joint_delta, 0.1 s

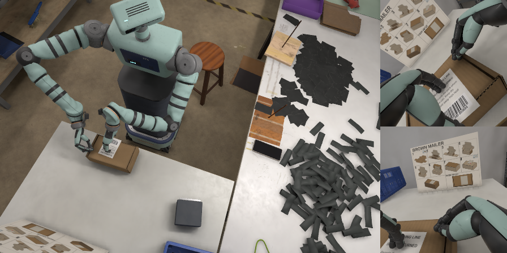R joints 93 63 -108 112 153 37 -5, 567 -88 846, 18 81 -56, 98 -21 1, 0, tips 11 42 102, 17 38 103, 3 41 103. L joints 60 12 -40 103 68 -139 112, 505 -17 845, -8 0 -100, -100 -1 8, 68, tips 12 2 104, 18 -79 105, 3 -79 105. Torso joints 174. Base. Camera 819 379 1992, -42 -4 -91, -30 95 10

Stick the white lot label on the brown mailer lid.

R496498500497499499502500t506523485i499485491m501493496 L500502497504495504497497t500497500i500501500m500501500 B500500500
